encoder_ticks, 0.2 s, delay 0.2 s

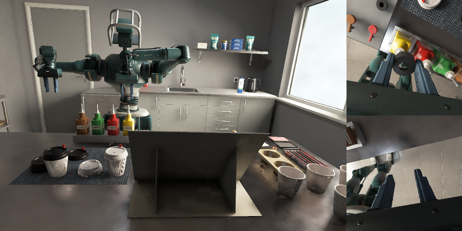R joints 115 95 -94 131 -77 107 38, 278 -379 262, 0 0 -100, 1 -100 0, 36. L joints 113 26 -100 108 109 -85 92, 391 61 258, 0 1 -100, 22 -97 -1, 36. Torso joints 507. Base. Camera 1460 233 467, -96 7 -27, 6 100 5
3357,3132,980,3543,1168,3270,2476,36,3329,2348,911,3279,3292,1083,3096,36,507,0,0,2048

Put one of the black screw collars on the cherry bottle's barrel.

3356,3133,979,3544,1167,3268,2476,36,3322,2200,904,3229,3299,1132,3357,0,508,0,0,2048
